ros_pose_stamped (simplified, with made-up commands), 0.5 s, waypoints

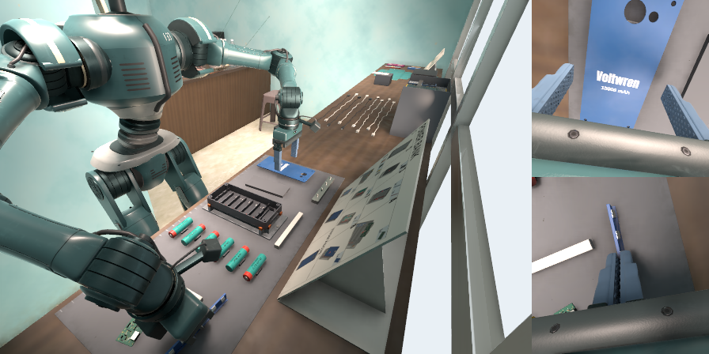R 541 -323 28, 3 34 -94, 99 -11 0, 3. L 424 216 43, 0 0 -100, -4 -100 0, 100. Base. Camera 754 -465 462, -43 72 -54, 85 52 2
right_pose: {position: {x: 0.5413, y: -0.3235, z: 0.0284}, orientation: {x: -0.733, y: -0.657, z: -0.129, w: 0.118}}
right_gripper: {position: 0.0032}
left_pose: {position: {x: 0.4243, y: 0.2162, z: 0.0432}, orientation: {x: -1.000, y: 0.018, z: 0.000, w: 0.001}}
left_gripper: {position: 0.0996}
base: {forward: 0.0000, left: 0.0000, turn_left: 0.000}

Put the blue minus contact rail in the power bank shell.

right_pose: {position: {x: 0.5413, y: -0.3224, z: 0.0454}, orientation: {x: -0.733, y: -0.658, z: -0.129, w: 0.118}}
right_gripper: {position: 0.0000}
base: {forward: -0.0002, left: -0.0001, turn_left: 0.000}
